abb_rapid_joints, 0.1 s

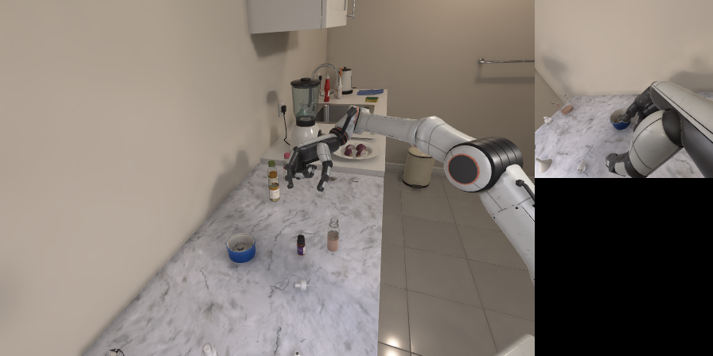R joints 4 48 49 21 118 -76, 677 199 194, -63 52 -59, 64 77 0, 45, tips 21 21 177, 22 112 178, 9 62 105, -14 57 94, -30 55 85. Torso joints 453. Camera 72 555 612, 81 -32 -49, -40 -92 -7
MoveAbsJ [3.7,48.3,49.4,20.7,118.5,-75.8], vmax, fine, tool0;
g_MoveTo 44.7;
Set_thumb [21.1,20.8,176.9];
Set_index [21.5,111.9,178.5];
Set_middle [9.0,61.7,105.4];
Set_ring [-13.7,57.3,93.6];
Set_little [-29.9,55.2,84.8];
Set_torso [452.7];

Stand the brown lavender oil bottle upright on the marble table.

Stop;
